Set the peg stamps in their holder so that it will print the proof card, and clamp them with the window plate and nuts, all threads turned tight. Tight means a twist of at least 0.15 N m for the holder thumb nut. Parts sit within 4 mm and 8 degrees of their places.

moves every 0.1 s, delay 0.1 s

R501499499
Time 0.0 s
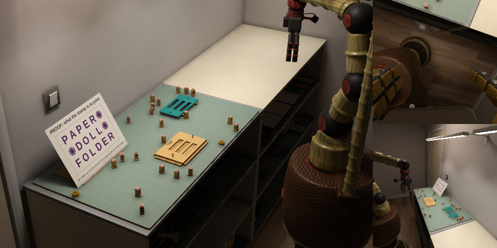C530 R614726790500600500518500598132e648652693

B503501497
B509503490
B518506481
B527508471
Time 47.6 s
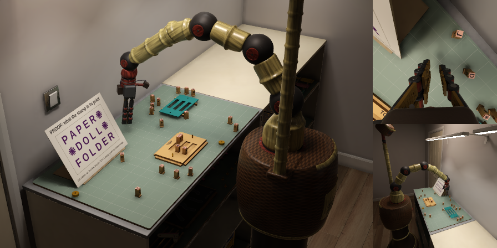C530 R431801790488599496475501597019e520680749

R463497517501515504500
R479497510501509503500
R492496504
hold
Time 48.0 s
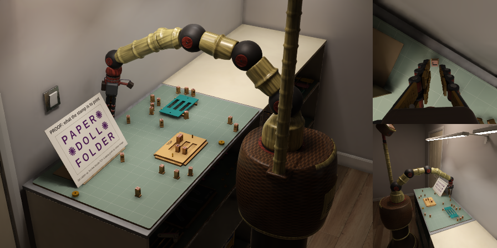C530 R414801797484599499496501600019e512692753

hold
hold
hold
R501503499500502500507
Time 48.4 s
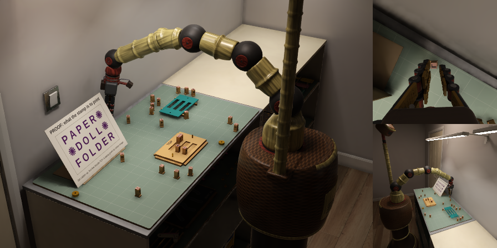C530 R413800798483599499497500600019e511692753

R501508498500503501500
R501516498
R502520499
R502519500
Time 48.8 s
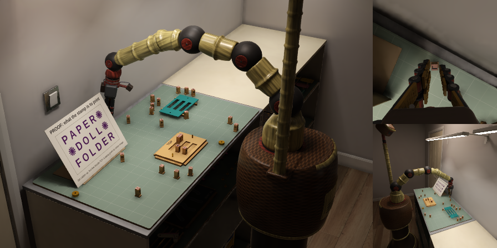C530 R413804797482598500500500600019e511693753

R502512500
R502504500
R502499500
hold
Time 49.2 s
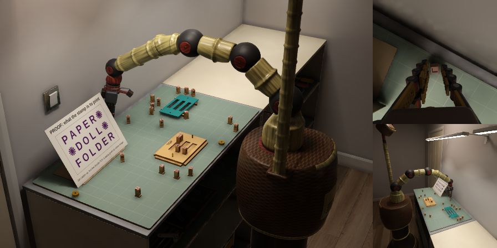C530 R413811797483598500499500600026e510697753

hold
hold
R501498501500500500484
hold
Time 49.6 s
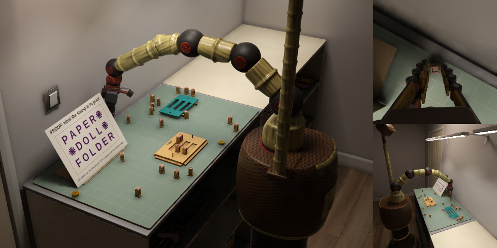C530 R413810797482598500499500600026e510697753

R502498500
hold
hold
hold
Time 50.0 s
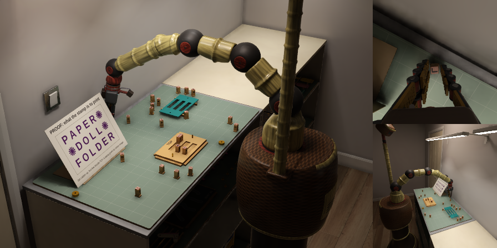C530 R413810797482598500499500600021e510697753

hold
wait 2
R502498500500500500494
R502494500
R501488500
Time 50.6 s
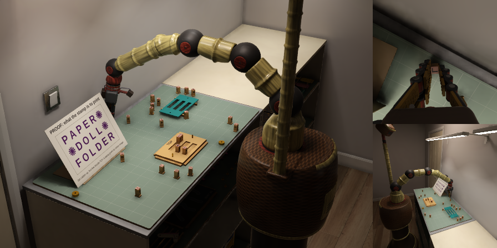C530 R413810797482598500499500600015e510697753

R501476500
R502464500500501500500
R506461498500499500500
R512469494500496500500
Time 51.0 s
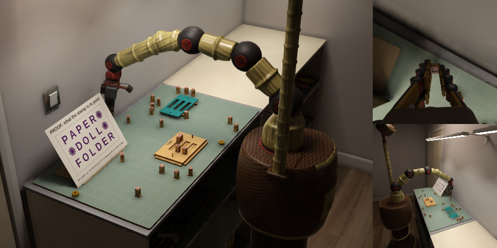C530 R413803797482598500500500600015e511692752

R526484487499492499500
R541493479499487499500
R554497471500482500500
R561497466500478500500
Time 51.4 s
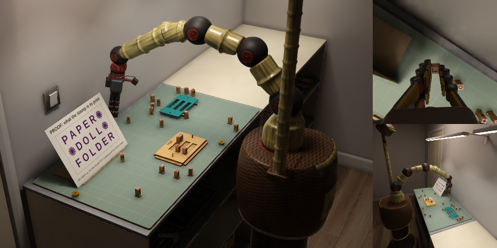C530 R419795793483598499492500600015e518680749

R565496464499477499500
R565498464499477498500
R565499464499477498500
R564499464499477499500
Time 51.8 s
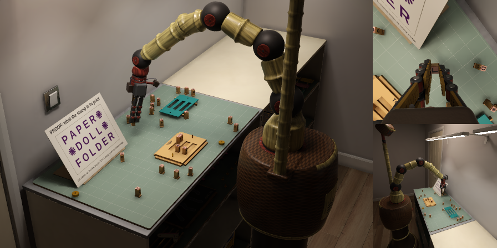C530 R447794778483598494460499591015e533665742

R565498464499477499500
R566498464499477499500
R564498465499477499500
R561498467499478498500
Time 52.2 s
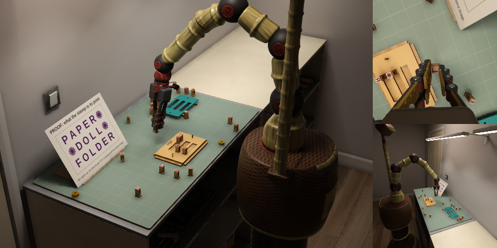C530 R472795763486598489433498574015e549654734

R552499472499481498500
R538501479499486499500
R523507488499492499500
R511517495499496499500
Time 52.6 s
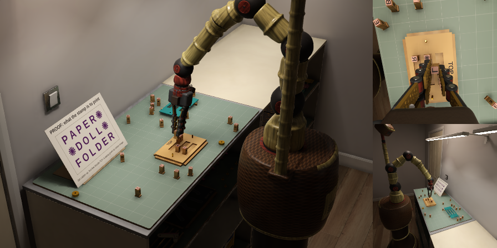C530 R492795752489598486417499556015e560649727

R504522499
R501518500
R501509501
hold
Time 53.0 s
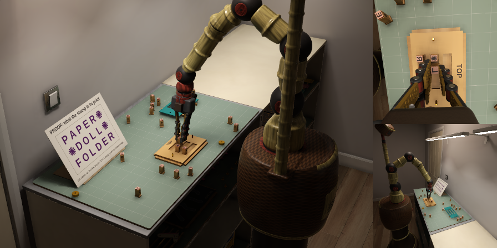C530 R495803750492598484414501551015e557652729

hold
hold
R501499500
hold
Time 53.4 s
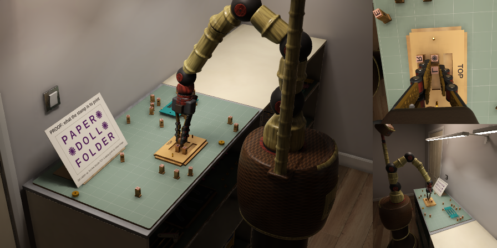C530 R496803749491598485414500551015e557652730

hold
R501502499
R500505498
R500507498
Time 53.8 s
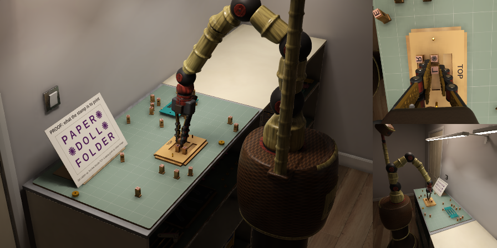C530 R496804749491598485414500551015e556653730

R500506499
R501505500
R502503500
R502502500
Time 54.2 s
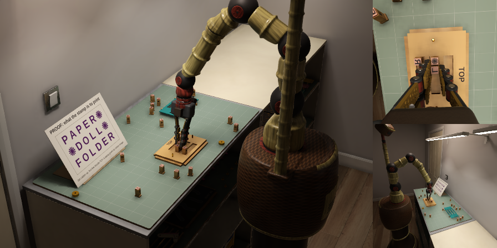C530 R495807749491598485414500551015e554654730

R501503500
hold
R501500499
hold
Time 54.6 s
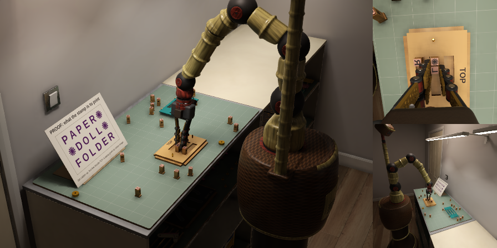C530 R495809748491598485414500551015e554655731

hold
hold
hold
R501499500500500500510
R501499500500500500504
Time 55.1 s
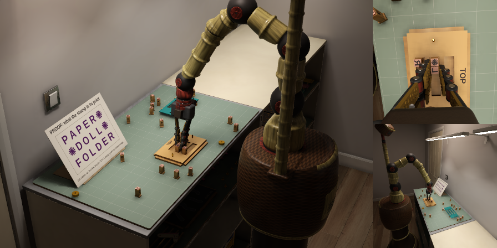C530 R495809748491598485414500551015e554655731

hold
hold
hold
hold
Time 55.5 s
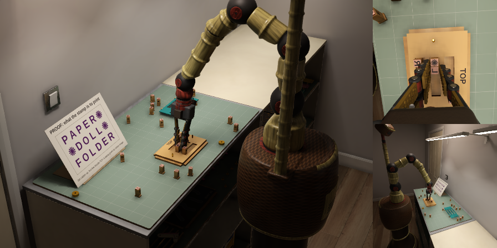C530 R495809748491598485414500551019e553655731

R502495501
R502490501
R501483500
R502477499
R503479494501498500500
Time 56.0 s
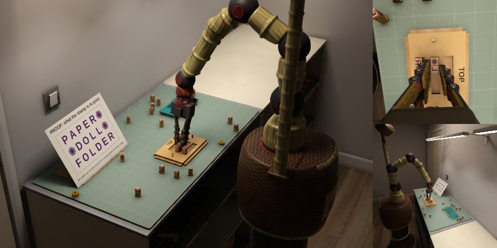C530 R495806748491598485414500551019e555653730

R505487485502496499500
R508496470503492498500
R511498456505488498500
R514498445506485497500
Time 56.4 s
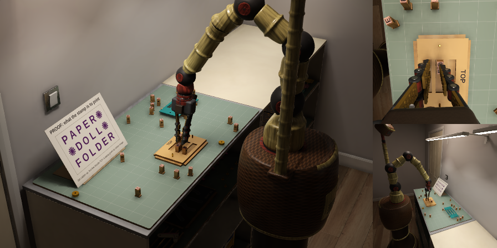C530 R497800742493599487411500546019e559649724

R516498440506483497500
R516498442506484498500
R515499449505486499500
R511499461503489499500
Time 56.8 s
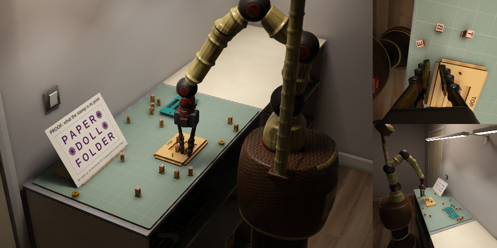C530 R502800719499600496403500526019e562646712

R508501475501493499500
R504502488500496499500
hold
hold
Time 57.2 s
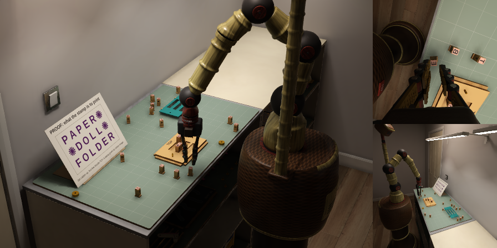C530 R505801707500600501401500515019e563646707

hold
hold
hold
hold
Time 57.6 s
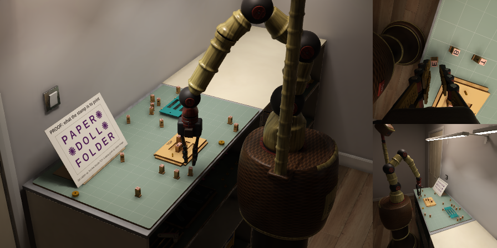C530 R505801707500600500401500514019e563646707

R502502500500499501507
R503507499
R503516499
R502521500
R501519501
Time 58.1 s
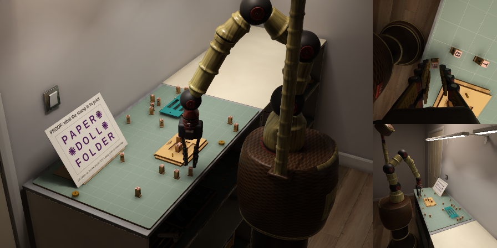C530 R506805706500600500401500514023e561647707

R501511501
R501504500
R502500500
hold
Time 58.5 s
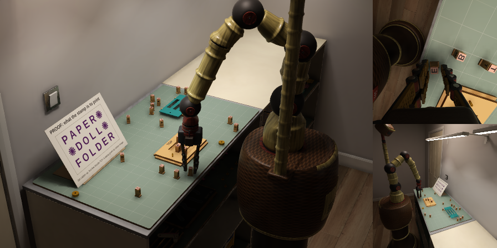C530 R505811707500600500401500514026e556651707

hold
hold
R501498501500500500484
hold
hold
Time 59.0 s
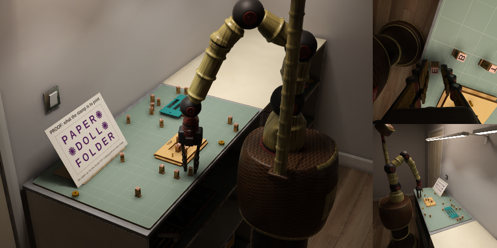C530 R505811707500600500401500514026e556651707

hold
hold
hold
hold
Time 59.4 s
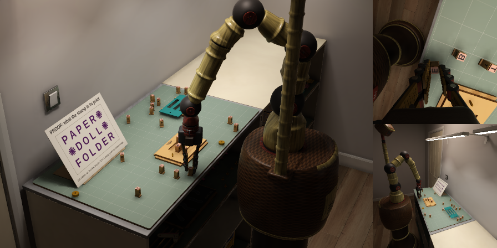C530 R505811707500600500401500514016e556651707

hold
R501496500500500500494
R501490500
R501479500
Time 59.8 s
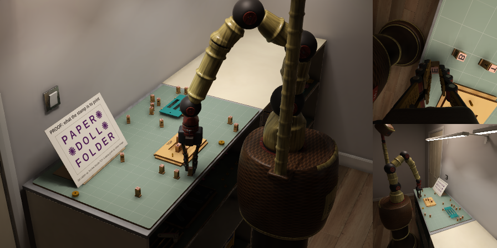C530 R505811707500600500401500514015e556651707

R502467500
R501464502
R501470504
R500482512500503499500
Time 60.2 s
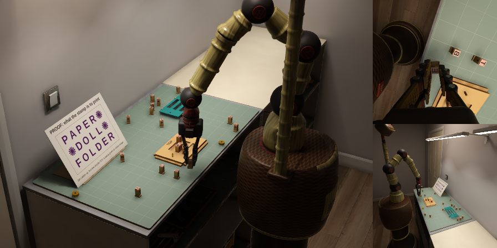C530 R506800707499600500401499513015e565645707

R498492524500508499500
R497498540500513500500
R497499555500517500500
R498499562501518500500
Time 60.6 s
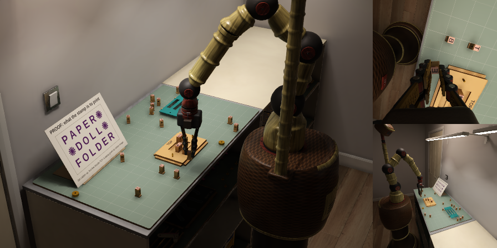C530 R505796713500600499402500520015e567643710

R498498561501518500500
R498500550502516500500
R499502536502512500500
R500508520502507500500
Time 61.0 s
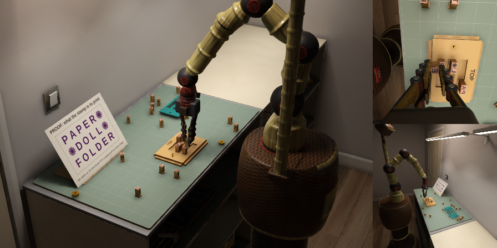C530 R503796739500600498411501546015e564645719

R501516508
R502520502
R501517500
R501509500
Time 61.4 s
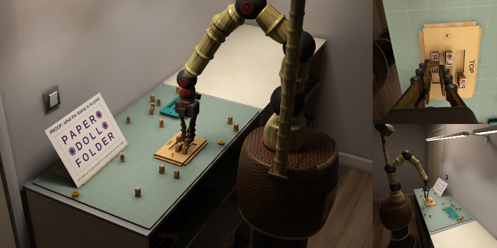C530 R503802744500600500414500551015e559648722

hold
hold
hold
hold
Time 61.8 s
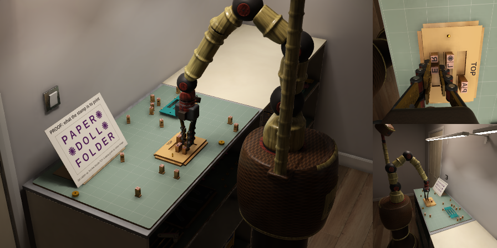C530 R503804744500600500414500551015e558649723

R501502500
R501504499
R501505498
R500503499
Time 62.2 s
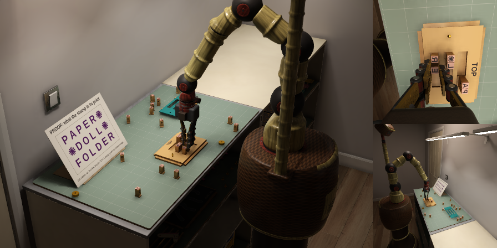C530 R503806744500600500414500551015e557650723

R501502500
R501502500
R501502500
R501502500
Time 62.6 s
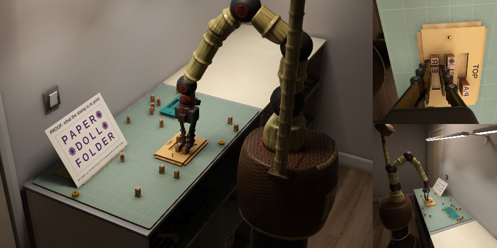C530 R502807744500600500414500551015e555651723

R501501500
R501501499
hold
hold
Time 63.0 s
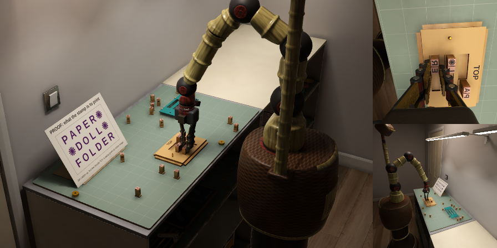C530 R502808744500600500414500551015e555651723

R501499500500500500510
R501499500500500500504
hold
hold
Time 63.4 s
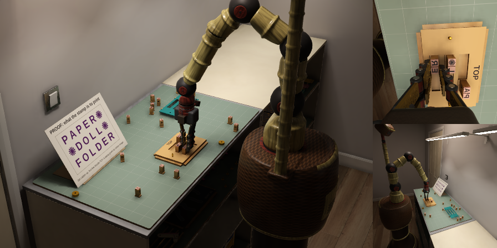C530 R502808743500600500414500551015e554651723

hold
hold
R502495500
R502488500
